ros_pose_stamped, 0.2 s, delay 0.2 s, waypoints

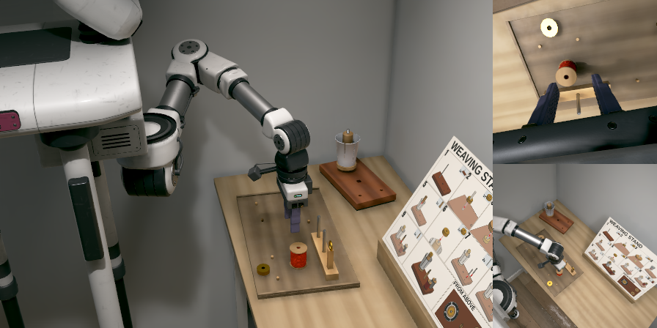R 553 6 969, 0 0 -100, 2 100 0, 48. Base. Camera 223 -1185 1857, 16 85 -51, 98 -21 -4
pose: {position: {x: 0.5530, y: 0.0057, z: 0.9688}, orientation: {x: 0.013, y: 1.000, z: 0.002, w: 0.002}}
gripper: {position: 0.0479}
base: {forward: 0.0000, left: 0.0000, turn_left: 0.000}

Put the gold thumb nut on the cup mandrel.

pose: {position: {x: 0.5308, y: -0.0203, z: 0.9289}, orientation: {x: 0.002, y: 1.000, z: 0.001, w: 0.001}}
base: {forward: -0.0003, left: 0.0003, turn_left: 0.000}
